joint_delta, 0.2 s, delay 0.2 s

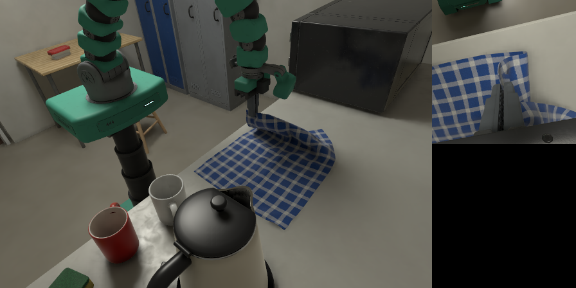R joints -17 12 -5 24 10 17 15, 532 190 995, -1 0 -100, -1 100 0, 3. Torso joints 396. Camera 974 -391 1438, -58 54 -61, 73 68 -10

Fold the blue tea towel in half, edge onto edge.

R568492520522456480443499
